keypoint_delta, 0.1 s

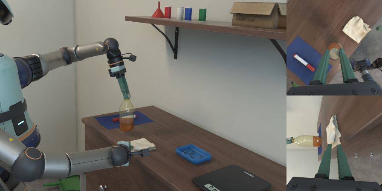R -30 550 1148, 18 35 92, 2 93 -36, 14. L -59 400 1388, 32 94 -9, -23 -1 -97, 24. Camera 581, 1 28 96, 100 -3 0

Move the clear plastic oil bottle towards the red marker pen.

L500503500504500515497499486
